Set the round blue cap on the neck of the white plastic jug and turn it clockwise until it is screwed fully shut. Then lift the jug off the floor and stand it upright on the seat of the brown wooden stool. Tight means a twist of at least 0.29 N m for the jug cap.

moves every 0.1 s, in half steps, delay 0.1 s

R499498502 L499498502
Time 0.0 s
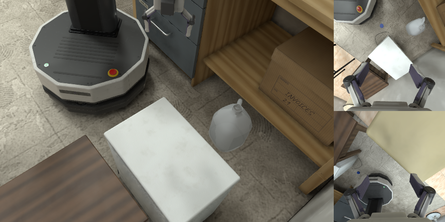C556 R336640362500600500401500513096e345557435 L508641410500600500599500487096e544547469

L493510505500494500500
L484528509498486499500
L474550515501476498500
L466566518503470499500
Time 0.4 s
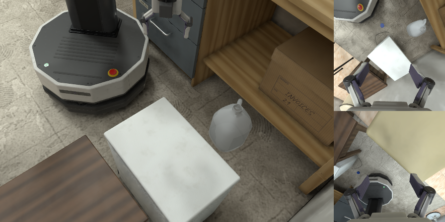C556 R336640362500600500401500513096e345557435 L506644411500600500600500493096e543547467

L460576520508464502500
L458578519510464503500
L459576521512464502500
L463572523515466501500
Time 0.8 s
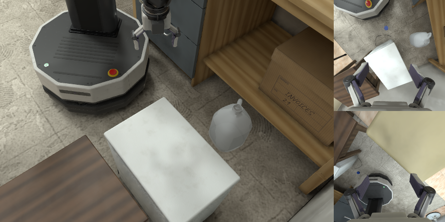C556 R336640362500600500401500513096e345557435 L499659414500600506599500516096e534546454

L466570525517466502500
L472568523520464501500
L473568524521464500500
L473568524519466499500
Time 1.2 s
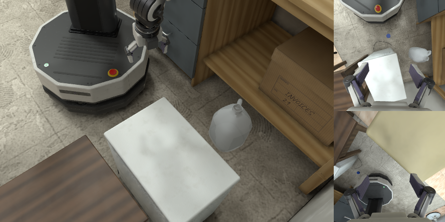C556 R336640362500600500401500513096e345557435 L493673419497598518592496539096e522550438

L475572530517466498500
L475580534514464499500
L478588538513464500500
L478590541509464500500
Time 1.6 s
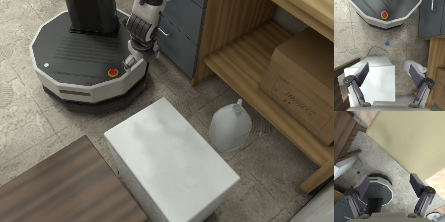C556 R336640362500600500401500513096e345557435 L488689424493596528580488558096e512560424

L483592545506464501500
L484596548504464502500
L487598545504462502500
L489598542500460500500
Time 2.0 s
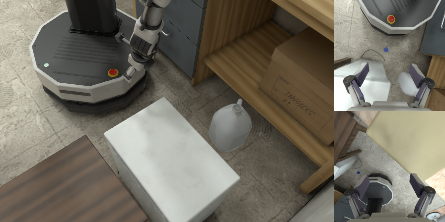C556 R336640362500600500401500513096e345557435 L484707433486594531565485575096e508577413

L491594538498462499500
L494586533496466500500
L498580526494470499500
L498588524493468496500
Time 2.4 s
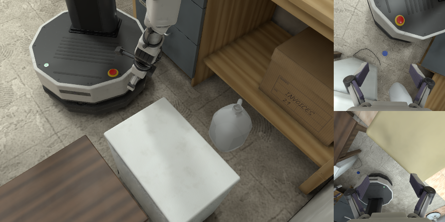C556 R336640362500600500401500513096e345557435 L483726439479594527544485588096e506597407

L498600521491466495500
L499608520490466493500
L499610515490468493500
L502610510490470490500
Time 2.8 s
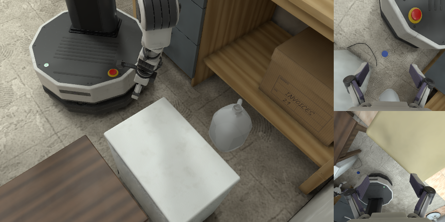C556 R336640362500600500401500513096e345557435 L482746443478596517523488597096e501618406

L503606506489470487500
L504602505492470482500
L505598503492468477500
L506598501492468477500
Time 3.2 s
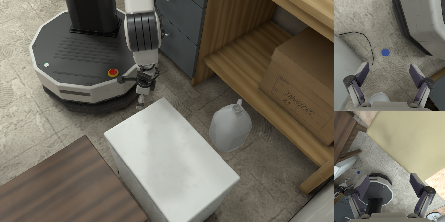C556 R336640362500600500401500513096e345557435 L483767444485598509502492600096e491639408

L507596499491468479500
L505600498492468482500
L504600500492470485500
L504588502494476490500
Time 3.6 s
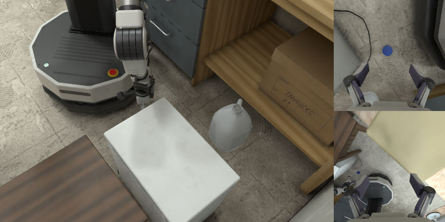C556 R336640362500600500401500513096e345557435 L484786444496600502480497598096e482656415

L503570499497480494500
L501538498
L501514498
L500500500498498499500
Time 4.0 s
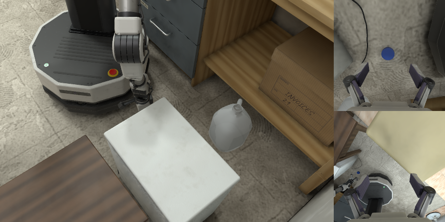C556 R336640362500600500401500513096e345557435 L485799445500600500468500595096e479669424

hold
L500498500500500500500
hold
hold
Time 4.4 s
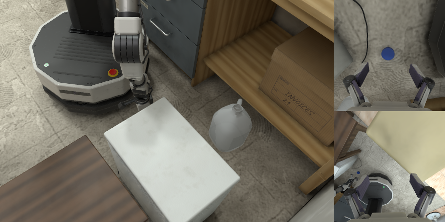C556 R336640362500600500401500513096e345557435 L485799445500600500468500595096e479669424

hold
L504526497500500500483
L506554497500500500474
L507574499
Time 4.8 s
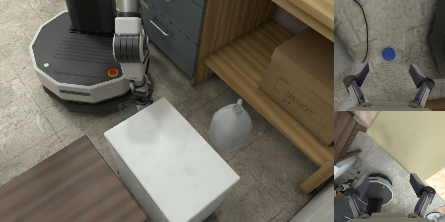C556 R336640362500600500401500513096e345557435 L485802444500600500468500595092e479670425

L505574498
L503568499
L500554500
L500532500
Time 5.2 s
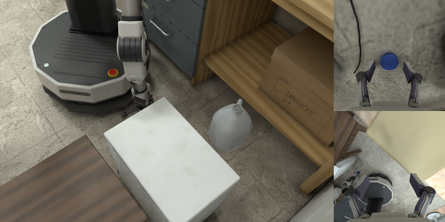C556 R336640362500600500401500513096e345557435 L486816444500600501468499595070e480682437

hold
hold
L500498500498500499460
L500498500498500499460
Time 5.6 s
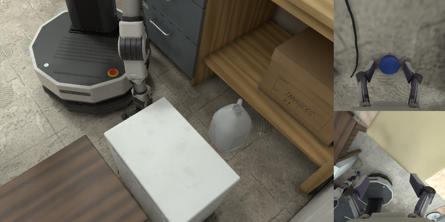C556 R336640362500600500401500513096e345557435 L486819444500600500468500595070e480686442

L500498500500500500460
L500498500500500500460
L499498502500500500490
L499498502500500500490
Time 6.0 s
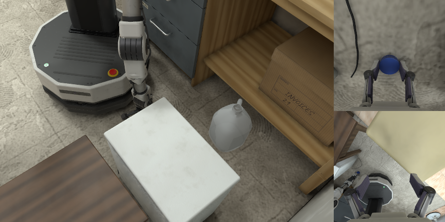C556 R336640362500600500401500513096e345557435 L486819444500600500468500595048e480686443

L499498502500500500490
hold
hold
hold
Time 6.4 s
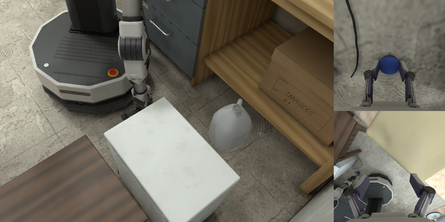C556 R336640362500600500401500513096e345557435 L486819444500600500468500595048e480686443

hold
L500470504501500503500
L503440506503498506500
L518412512505488507500
L534400521507478508500
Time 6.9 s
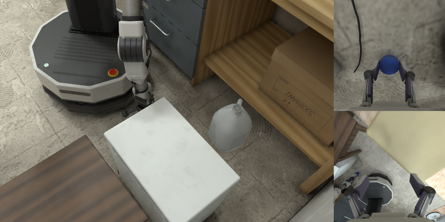C556 R336640362500600500401500513096e345557435 L487812444498600501467499594048e481682437

L551396527505470507500
L559398529504466505500
L564400529502462501500
L565400528501460498500
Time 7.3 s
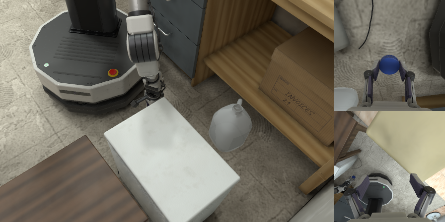C556 R336640362500600500401500513096e345557435 L497793449494600502449495586048e490667423

L565400528500460496500
L565400528499460493500
L566404526500460491500
L566406524501460489500
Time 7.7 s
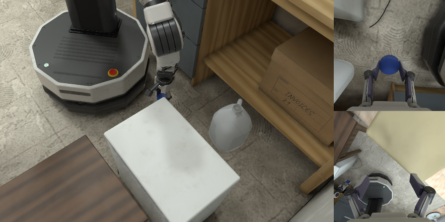C556 R336640362500600500401500513096e345557435 L509773454497600500428498570048e506652417

L562410520503458490500
L558418515503458490500
L552428509503458490500
L546438507505458491500
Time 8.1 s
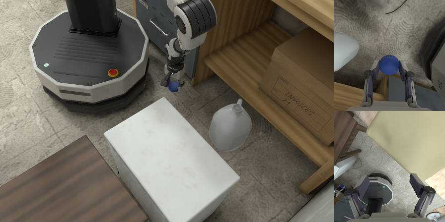C556 R336640362500600500401500513096e345557435 L521757457503600502412502548048e527635420

L538448500503456495500
L535458494502456496500
L528470486501458498500
L523478478502458501500
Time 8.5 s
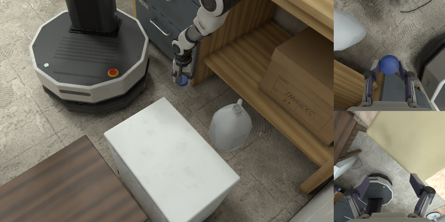C556 R336640362500600500401500513096e345557435 L528747457505600505402504521048e542622429

L520488470501460503500
L523496465498462504500
L531500460495464504500
L539502457494462503500
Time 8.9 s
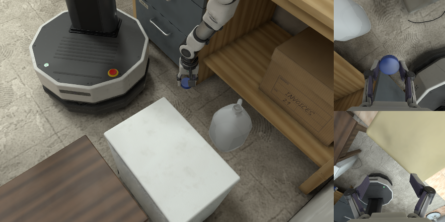C556 R336640362500600500401500513096e345557435 L533746451502600506400502495048e548616434

L550502452492460502500
L565502446490458502500
L580502443491460500500
L589504443494462499500
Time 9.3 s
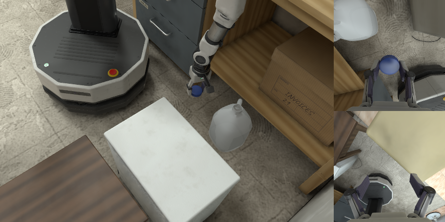C556 R336640362500600500401500513096e345557435 L544747441498600501405499468048e552614438

L576502455496472498500
L554502467496482498500
L542500477499488497500
L538500480499488497500
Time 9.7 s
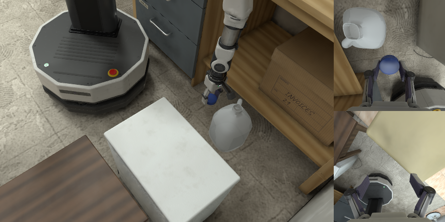C556 R336640362500600500401500513096e345557435 L557748433499600498412498452048e554615440

L539498482501488498500
L542498477502488496500
L548498474504486497500
L539498478504488497500
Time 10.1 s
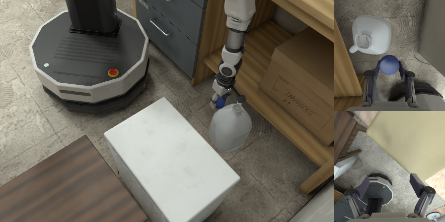C556 R336640362500600500401500513096e345557435 L565748428500600499417499445048e553617439

L520498488
hold
L499496502
hold
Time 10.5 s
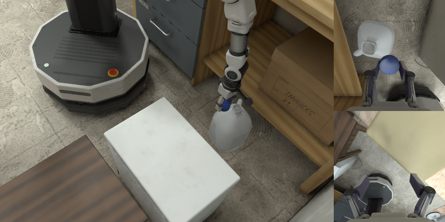C556 R336640362500600500401500513096e345557435 L569749426500600500419500441048e552618438

hold
L524498506
L550500508
L575502513
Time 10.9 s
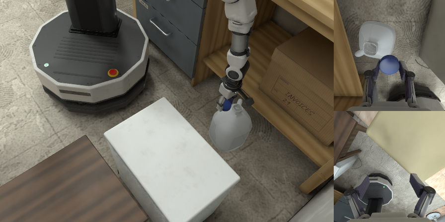C556 R336640362500600500401500513096e345557435 L572749427500600500419500441048e552618438

L578506512
L560514511
L535522507
L514526503
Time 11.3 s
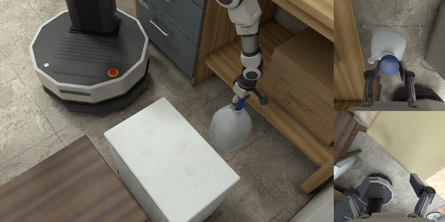C556 R336640362500600500401500513096e345557435 L585751429500600500419500441048e553625441

L504524502
L497520501
L497518501
L500510500
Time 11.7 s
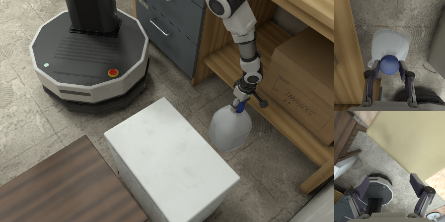C556 R336640362500600500401500513096e345557435 L586756429500600500419500441048e550632439

L499504502
hold
hold
L499502502500540500500
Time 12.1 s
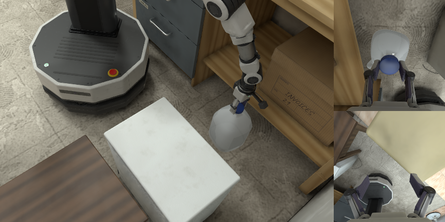C556 R336640362500600500401500513096e345557435 L586757429500600500419500441048e549634439

L499500502500582500500
L499500502500610500500
L499500502500612500500
L499500502500614500500
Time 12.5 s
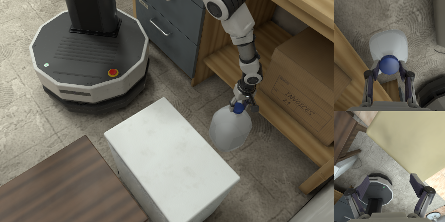C556 R336640362500600500401500513096e345557435 L586757429500600500401500490048e549634439

L499500502500612500500
L499500502500614500500
L499500502500612500500
L499500502500612500500
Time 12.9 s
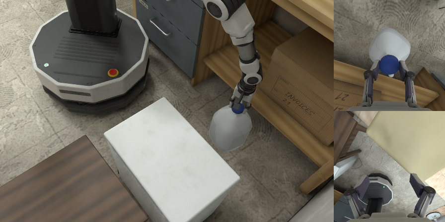C556 R336640362500600500401500513096e345557435 L586757429500600500420500560048e549634439

L499500502500614500500
L499502502500612500500
L498502504500612500500
L498504504500612500500
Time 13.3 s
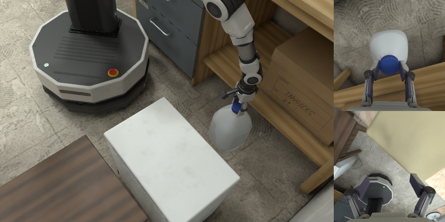C556 R336640362500600500401500513096e345557435 L586757429500600500482500598048e549634439

L498506504500614500500
L498506504500614500500
L498508504500614500500
L498510504500612500500
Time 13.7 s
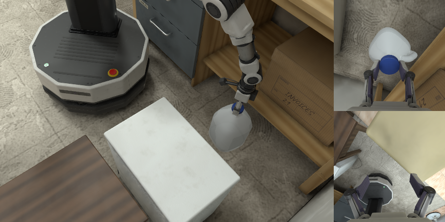C556 R336640362500600500401500513096e345557435 L586757429500600500555500584048e548634439

L498510504500612500500
L498512504500614500500
L498514504500614500500
L498514504500612500500
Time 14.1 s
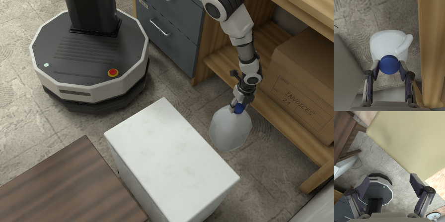C556 R336640362500600500401500513096e345557435 L586757429500600500597500524048e548635439

L498516504500612500500
L500516504502614501500
L500516504502614501500
L500516504502614501500
